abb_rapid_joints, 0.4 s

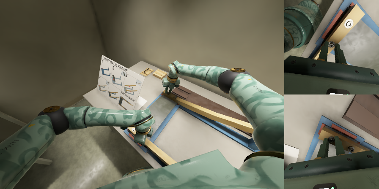R joints 79 38 -95 59 -117 83 12, 567 -339 68, 0 0 -100, -25 -97 0, 19. L joints 71 1 -101 103 -149 102 132, 288 -63 72, 0 0 -100, 86 -52 0, 19. Torso joints 373. Base. Head -14 49. Camera 130 -20 607, 64 -16 -75, -25 -97 0
T_ROB_R: MoveAbsJ [78.8,38.2,-95.2,58.8,-117.3,83.1,12.2], vmax, fine, tool0;
T_ROB_R: g_MoveTo 19.1;
T_ROB_L: MoveAbsJ [70.7,1.4,-100.8,102.7,-148.7,102.4,131.7], vmax, fine, tool0;
T_ROB_L: g_MoveTo 19.2;
Set_torso [373.3];
Set_base [0.0,0.0,0.0];
Set_head [-14.2,48.7];

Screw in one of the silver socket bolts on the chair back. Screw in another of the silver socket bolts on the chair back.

T_ROB_R: MoveAbsJ [78.6,38.0,-94.6,58.4,-117.7,83.5,17.4], vmax, fine, tool0;
T_ROB_R: g_MoveTo 9.1;
T_ROB_L: MoveAbsJ [72.4,1.0,-102.6,102.7,-146.3,100.0,123.0], vmax, fine, tool0;
T_ROB_L: g_MoveTo 9.2;
Set_base [-0.1,0.0,0.0];
Set_head [-14.3,48.7];
